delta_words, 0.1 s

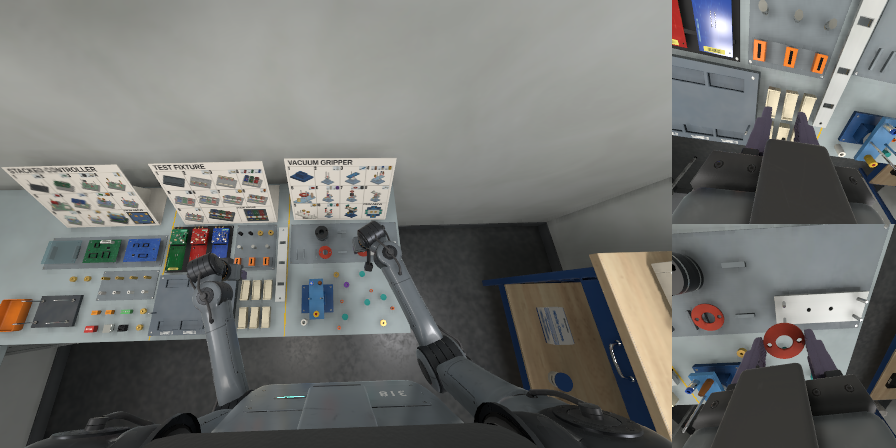R 108 867 184, 0 100 1, 99 -1 16, 57. L -353 823 77, 0 100 0, 100 0 3, 34. Base. Camera 980, 0 95 31, 100 0 0

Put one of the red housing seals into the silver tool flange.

R left 33 up 19 near 36 cw 1 close 10 L right 0 tipaway 0 B500500500
